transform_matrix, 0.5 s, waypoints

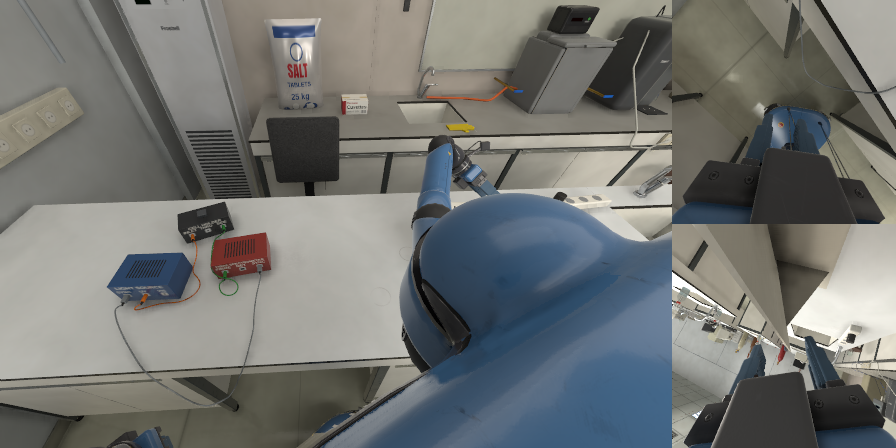R 238 -851 285, -75 -35 -56, 64 -58 -50, 56. L 353 201 116, 22 -1 -98, 0 -100 1, 31. Base. Head -42 46. Camera 90 -54 809, 52 -47 -72, -67 -74 0
right matrix: 0.148 0.640 -0.754 0.238 0.733 -0.582 -0.351 -0.851 -0.664 -0.501 -0.556 0.285; gripper: 0.056
left matrix: 0.976 -0.002 0.219 0.353 0.001 -1.000 -0.011 0.201 0.219 0.011 -0.976 0.116; gripper: 0.031
base: 0.000 0.000 0.000
head: -0.732 0.801

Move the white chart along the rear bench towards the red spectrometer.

right matrix: 0.149 0.641 -0.753 0.214 0.733 -0.583 -0.351 -0.860 -0.664 -0.499 -0.557 0.267; gripper: 0.047
left matrix: 0.976 -0.002 0.219 0.352 0.001 -1.000 -0.011 0.201 0.219 0.011 -0.976 0.116
head: -0.731 0.801
